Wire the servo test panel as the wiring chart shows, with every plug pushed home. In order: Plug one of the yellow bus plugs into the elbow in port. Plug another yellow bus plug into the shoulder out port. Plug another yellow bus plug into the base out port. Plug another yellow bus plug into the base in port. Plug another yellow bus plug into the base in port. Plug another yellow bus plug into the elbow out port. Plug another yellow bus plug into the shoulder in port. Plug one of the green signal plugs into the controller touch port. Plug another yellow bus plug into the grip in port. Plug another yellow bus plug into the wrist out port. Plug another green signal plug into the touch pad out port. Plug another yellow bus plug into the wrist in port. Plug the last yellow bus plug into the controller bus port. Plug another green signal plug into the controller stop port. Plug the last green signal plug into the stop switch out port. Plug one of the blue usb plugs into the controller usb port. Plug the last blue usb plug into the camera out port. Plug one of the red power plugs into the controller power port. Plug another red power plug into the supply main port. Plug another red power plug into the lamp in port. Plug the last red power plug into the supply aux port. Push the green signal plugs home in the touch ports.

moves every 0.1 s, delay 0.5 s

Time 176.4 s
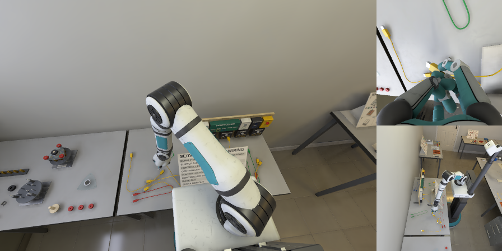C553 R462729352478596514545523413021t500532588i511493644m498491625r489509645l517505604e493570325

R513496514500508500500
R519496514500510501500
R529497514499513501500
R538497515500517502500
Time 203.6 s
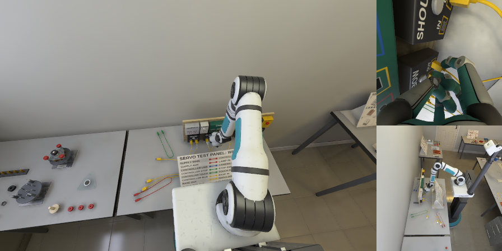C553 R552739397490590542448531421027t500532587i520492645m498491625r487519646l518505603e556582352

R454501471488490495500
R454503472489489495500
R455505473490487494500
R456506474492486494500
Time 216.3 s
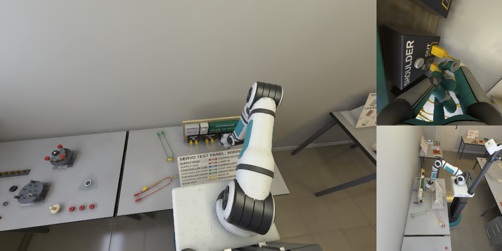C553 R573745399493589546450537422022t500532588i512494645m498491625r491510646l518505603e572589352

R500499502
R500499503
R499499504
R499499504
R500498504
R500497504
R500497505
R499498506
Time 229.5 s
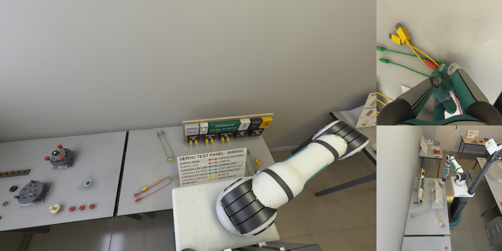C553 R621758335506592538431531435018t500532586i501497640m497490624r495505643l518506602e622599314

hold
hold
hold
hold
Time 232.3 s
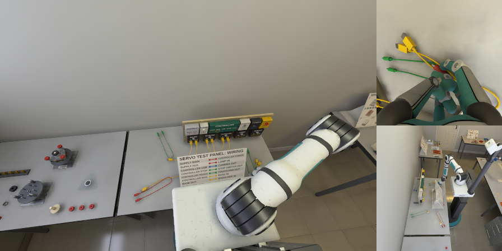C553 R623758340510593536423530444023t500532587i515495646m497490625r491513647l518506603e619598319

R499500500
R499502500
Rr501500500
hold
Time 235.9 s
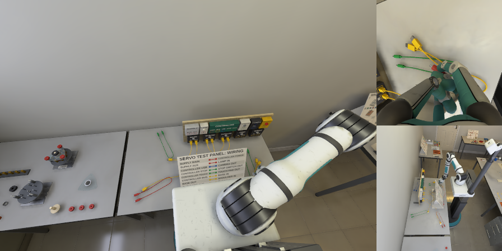C553 R624747338510593536423530444020t500532587i509494645m497490625r492507645l518506602e618587315

R518510480499531500500
R516515483500528499500
R513519487500525499500
R508519491499517499500
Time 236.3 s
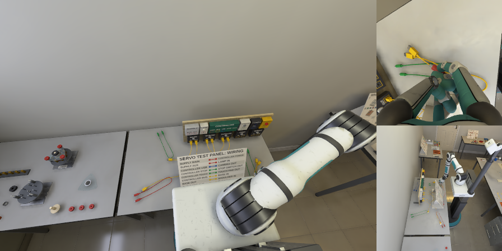C553 R628748334517593533412530462020t500532587i508494645m497490625r492507645l518505602e618588314

R504515495498509498500
R501508497
R500502499
hold
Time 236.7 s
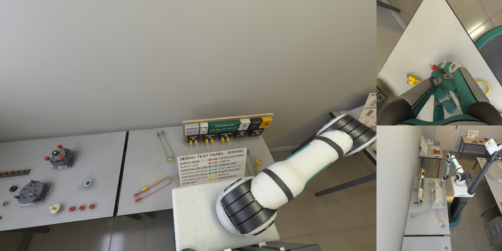C553 R636752326529593523404529505020t500532587i508494645m497490625r492507645l518506603e620592314

hold
hold
Ri510497500r494508500
hold
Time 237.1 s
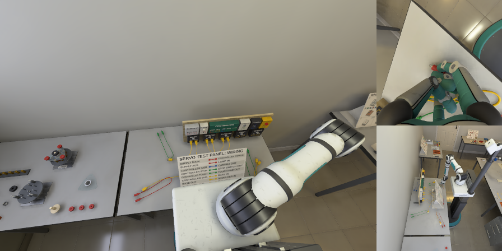C553 R638759323534593516407531521020t500532587i508494645m497490625r492507645l518506602e621599315

Ri510497500r494508500
Ri510497499r494509500
Ri505499500r496509501
Ri502500501r497509502
Rr499506503
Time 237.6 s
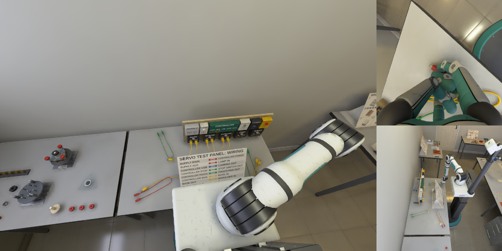C553 R638759323534593516407531521021t500532587i509494644m497490625r491508645l518506603e621599316

Ri499501501r502502504
Ri498501500r506497502
Ri499501500r508493500
Rr508493500
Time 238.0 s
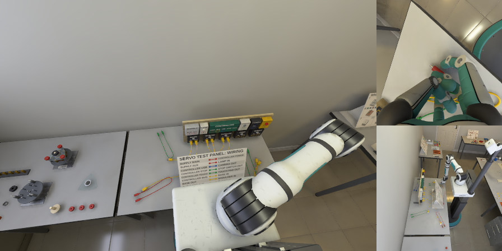C553 R639759323534593516407531520028t500532587i521490643m497490625r485517644l518506602e621599316

hold
Rr501501500
Ri501499500r495507500
Rr493508500
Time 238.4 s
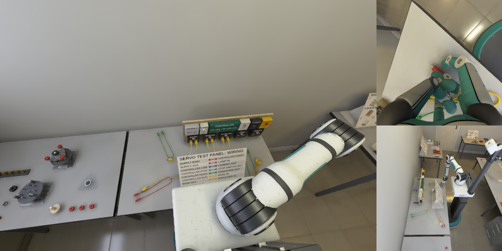C553 R639758323534593516407531520028t500532586i520491645m497490625r485517646l518506603e621599316

Ri502498500r492507499
R499493500i502498501r492507499
R499484500i503499501r492508500
R495475507501496500500i500501501r500501502
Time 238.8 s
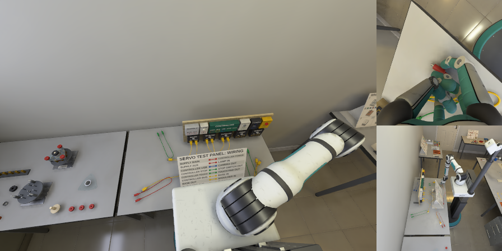C553 R638759323534593516407531520021t500532587i519492645m497490625r492510645l518506602e621599316

R490469518502490501500i499503501r505497502
R490476518502490500500i498503501r507495501
R494490508501495500500r505497501
R498499501
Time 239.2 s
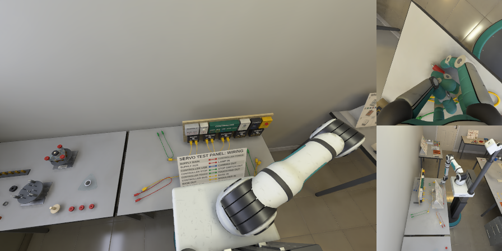C553 R638758323534593516407531520028t500532586i520490645m497490625r484517643l518506603e621598316

Ri499501500
R499499500
R496497504500495500500
R493495511500490500500
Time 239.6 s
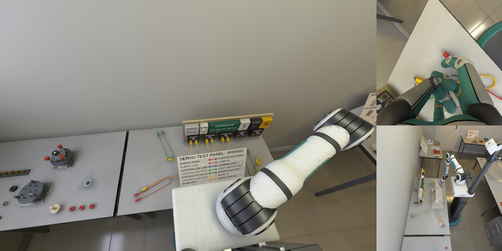C553 R636747329532592521405530511028t500532587i521492646m497490625r485518646l518506602e617587317

R489494518501483499500
R485492525502478499500
R482490531503474499500
R480488535503472499500
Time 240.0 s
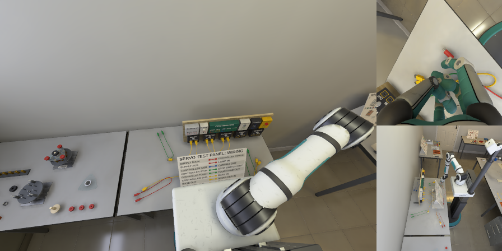C553 R635747330531593521405530510027t500532586i519493646m497490625r488517646l518506602e616587317

R479488538504473498500
R478488540505473498500
R478490540505473498500
R479494540505474498500
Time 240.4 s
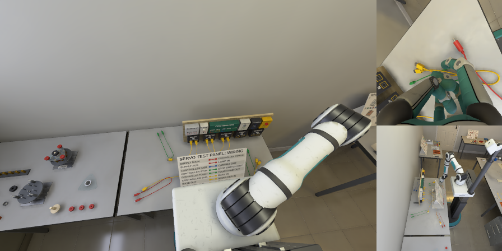C553 R631744337526592529406531488027t500532587i519493646m497490625r488517646l518506602e614585319

R481502536504476498500
R485510529503479499500
R492516519502485500500
R497517509501490500500
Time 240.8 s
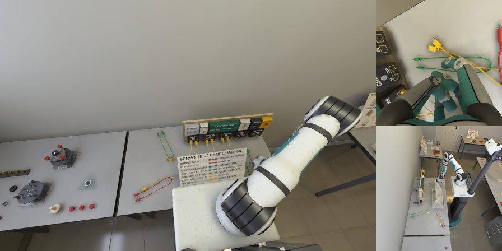C553 R621740354514590542419535453027t500532587i519493646m497490625r488517646l518506602e608582324

R499511502501495500500
hold
hold
hold
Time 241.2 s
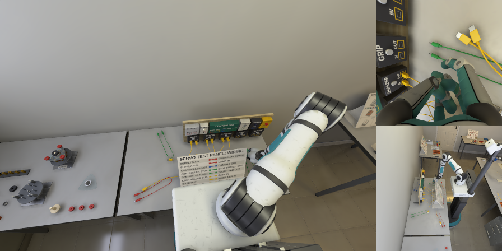C553 R613740370500587549442540429027t500532587i519493646m497490625r488517646l518506602e604585330

hold
hold
R499505506500501500500
R498512513500502500500
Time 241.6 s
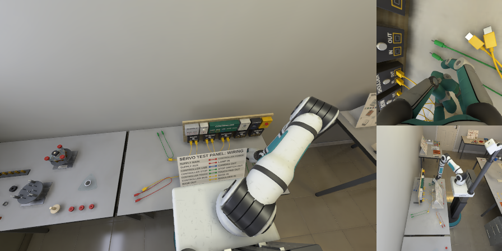C553 R612746373495587550449541424027t500532587i519493646m497490625r488517646l518506602e605590332

R497520516500502500500
R498523516500502500500
R499520509
R500515502
R500507499
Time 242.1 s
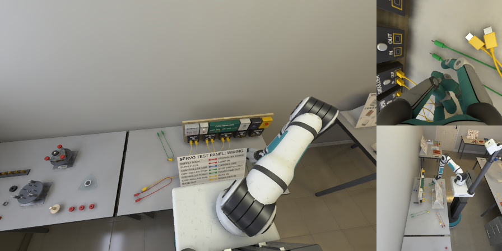C553 R612746374496587550448541425027t500532587i519493646m497490625r488517646l518506602e605591333

R499501499
hold
hold
hold
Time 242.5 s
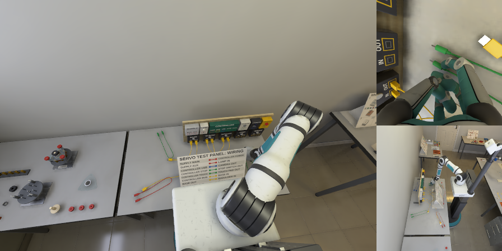C553 R611756380496587550446540426027t500532587i519493646m497490625r488517646l518506602e604601337

R500499499i492503500r505493500
hold
hold
Ri497501500
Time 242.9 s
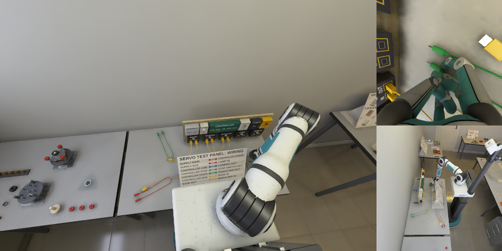C553 R611758380497587550446540426027t500532586i519493646m497490625r488517646l518506602e604603337

hold
hold
hold
hold
hold
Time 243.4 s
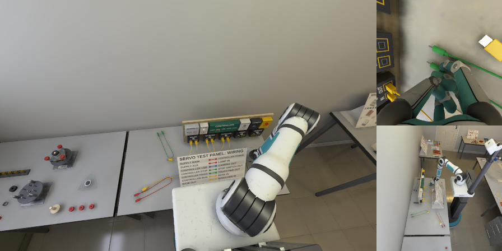C553 R611758380497587550446540426022t500532587i513496647m497490625r492511647l518506602e604603337

R499500499
hold
R500500499
Ri499501500
hold
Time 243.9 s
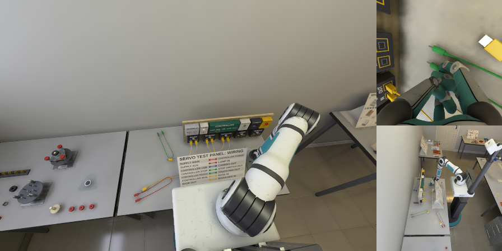C553 R611758380497587550446540426021t500532587i512496647m497490625r493510646l518506602e604603337

Rr501499501
hold
Ri500501499r502499500
hold
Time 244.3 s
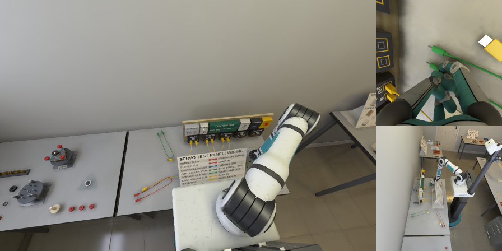C553 R612758380497587550446540426021t500532587i512496647m497490624r492510646l518506602e604603337

Ri501501499
Ri501500500r502501499
Rr501502499
Ri492502498
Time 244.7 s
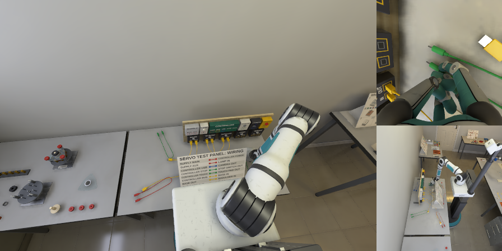C553 R612758380497587550446540426020t500532586i511496647m497490625r493509647l518506602e604603337

Ri490502495r505492495
Ri485504491r511483486
Ri481506485r510483486
Ri482508485
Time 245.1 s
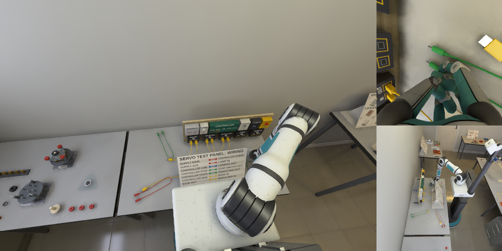C553 R612758380497587550446540426020t500532587i512497646m497490624r494509646l518506602e604603337

Ri483511485
Rr511490489
Ri485512486
hold
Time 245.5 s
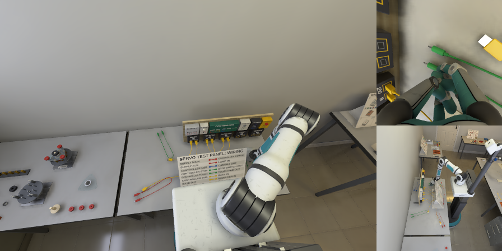C553 R612758380497587550446540426017t500532586i505496644m497490625r496504643l518506602e604603337

hold
R499490499500499501500
R499478499500498501500
R499466499499495501500
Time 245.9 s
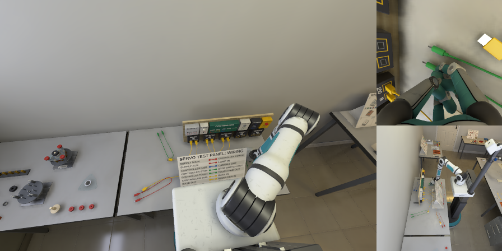C553 R612758380497587550446540426018t500532587i504495643m497490625r494503643l518506602e604603337

R496458499498492501500
R493452499497491499500
R491449500496492498500
R491449504496494496500
